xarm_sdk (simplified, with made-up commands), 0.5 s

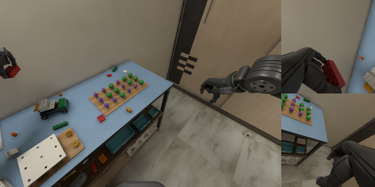R 432 -271 198, 0 -1 -100, 98 17 -1, 30, tips 13 10 105, 12 69 105, 5 36 63, -8 34 55, -18 33 50. L 507 531 276, -8 25 -97, -96 -29 0, 40, tips 12 -3 105, 12 -73 105, 5 -37 53, -8 -36 47, -19 -35 43. Base. Head 0 46. Camera 133 0 525, 70 0 -72, 0 -100 0
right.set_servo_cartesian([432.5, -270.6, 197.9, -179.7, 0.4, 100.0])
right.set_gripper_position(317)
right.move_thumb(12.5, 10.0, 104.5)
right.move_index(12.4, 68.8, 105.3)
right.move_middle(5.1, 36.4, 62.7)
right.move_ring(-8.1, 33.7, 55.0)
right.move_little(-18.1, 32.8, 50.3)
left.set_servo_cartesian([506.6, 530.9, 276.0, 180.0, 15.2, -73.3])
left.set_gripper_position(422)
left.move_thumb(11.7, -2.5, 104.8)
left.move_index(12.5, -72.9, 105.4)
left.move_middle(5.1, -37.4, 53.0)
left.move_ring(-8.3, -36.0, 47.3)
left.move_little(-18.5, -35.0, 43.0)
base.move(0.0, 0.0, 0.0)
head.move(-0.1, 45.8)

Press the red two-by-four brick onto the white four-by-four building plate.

right.set_servo_cartesian([432.4, -270.6, 197.8, -179.7, 0.5, 100.0])
right.set_gripper_position(319)
right.move_thumb(12.2, 9.8, 104.5)
right.move_index(12.4, 68.9, 105.3)
right.move_middle(5.1, 36.4, 62.9)
right.move_ring(-8.1, 33.8, 54.5)
right.move_little(-18.0, 32.8, 50.4)
left.set_servo_cartesian([507.5, 502.0, 161.9, 179.9, 15.4, -69.0])
left.set_gripper_position(264)
left.move_thumb(12.8, -24.0, 103.8)
left.move_index(14.1, -52.0, 103.4)
left.move_ring(-8.3, -36.2, 47.2)
left.move_little(-18.3, -35.0, 43.1)
base.move(-0.1, 0.1, 0.0)
